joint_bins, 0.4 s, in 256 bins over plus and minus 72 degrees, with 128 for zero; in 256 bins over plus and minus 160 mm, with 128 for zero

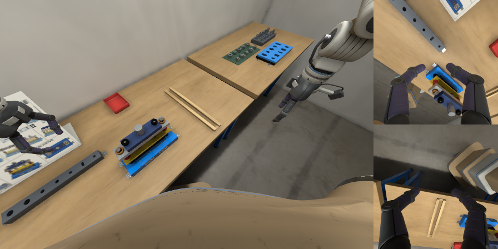R joints 136 58 -130 117 -79 19 7, 330 -399 236, 0 0 -100, -71 71 0, 68, tips 0 -43 146, 0 42 147. L joints 140 54 -136 118 -74 22 -41, 330 386 239, 0 -1 -100, 99 -11 0, 43, tips 0 30 146, 0 -30 147. Torso joints 541. Base. Head -9 56. Camera 88 -10 598, 55 -8 -83, -15 -99 0

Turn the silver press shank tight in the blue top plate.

128 128 128 128 128 128 128 136 128 128 128 128 128 128 129 130 126 126 127 127 128 88 128 128 128 128 128 128 128 128 128 128 128 128
